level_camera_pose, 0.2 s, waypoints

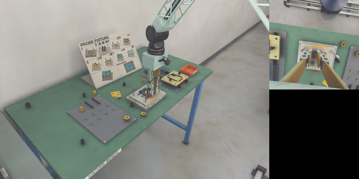R 111 646 920, 0 100 0, -67 0 -74, 20. Base. Camera 710, 1 57 82, 100 -1 0
R528662480500600500433500426020 B500500500

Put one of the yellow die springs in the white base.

R527654480500600500433500426032
